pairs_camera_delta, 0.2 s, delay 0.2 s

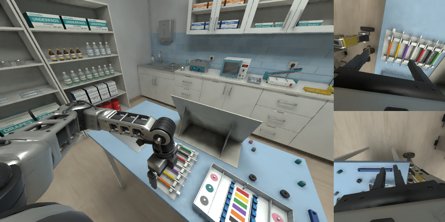R 493 347 171, 0 83 55, -37 51 -77, 22. L -10 229 425, 0 83 55, 57 -45 69, 110. Base. Camera 533, 0 -83 -55

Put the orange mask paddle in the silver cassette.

R: position x=+0 y=+0 z=+0 | L: position x=-1 y=+35 z=+23 rotation rx=-0.1 ry=+0.3 rz=+0.1 grip=-75 | base forward=+0 left=+0 turn_left=+0.0
